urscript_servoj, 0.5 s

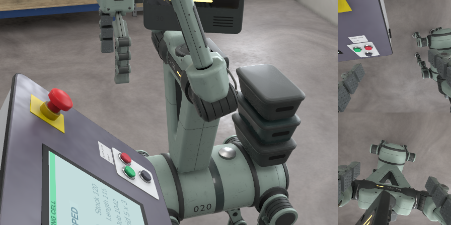R joints 161 9 -105 67 -23 115 -116, 334 14 1297, 0 0 -100, 0 -100 0, 116. L joints 162 -6 113 63 23 113 125, 372 444 1292, 4 -2 -100, 2 -100 2, 114. Torso joints 294. Camera 495 1205 1659, -24 -82 -52, -96 28 1
servoj([2.8147, 0.1605, -1.8337, 1.1658, -0.3958, 2.0098, -2.0237]) # right
rq_move(0) # right
servoj([2.8308, -0.1055, 1.9693, 1.1051, 0.4023, 1.9762, 2.1783]) # left
rq_move(5) # left
set_torso([0.294])

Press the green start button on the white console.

servoj([2.8149, 0.1601, -1.8336, 1.1671, -0.3958, 2.0089, -2.0230]) # right
servoj([2.8564, -0.0564, 1.7635, 1.3091, 0.6209, 1.8164, 2.0951]) # left
rq_move(173) # left
